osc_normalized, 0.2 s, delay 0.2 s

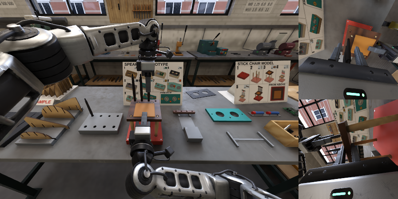R 422 18 993, 100 -1 1, 1 0 -100, 18. L 529 4 1076, 0 0 -100, -100 0 0, 40. Base. Head 0 35. Camera 128 0 1287, 82 0 -57, 0 -100 0

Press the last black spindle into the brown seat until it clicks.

[0.000, 0.000, 0.000, 0.000, 0.000, 0.000, 0.99, 0.004, 0.128, 0.048, 0.000, 0.000, 0.000, 0.27, 0.000, 0.000, 0.000, 0.000, 0.000]
